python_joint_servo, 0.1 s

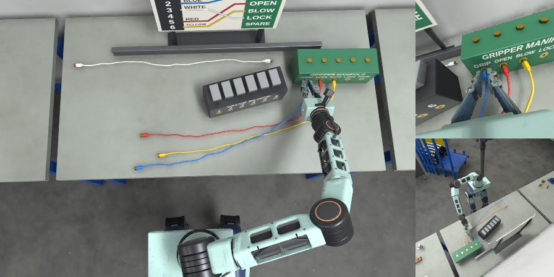R joints 79 70 46 87 -138 -8 -109, 615 -423 67, 80 -1 -60, -2 -100 0, 13. Torso joints 425. Base. Camera 153 -28 1352, 20 -1 -98, -3 -100 0
arm.servo_j([1.378, 1.215, 0.800, 1.515, -2.405, -0.147, -1.902])
arm.gripper.move(0.013)
torso.move(0.425)
base.move(0.000, 0.000, 0.000)

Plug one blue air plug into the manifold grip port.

arm.servo_j([1.381, 1.215, 0.802, 1.518, -2.405, -0.146, -1.903])
arm.gripper.move(0.025)
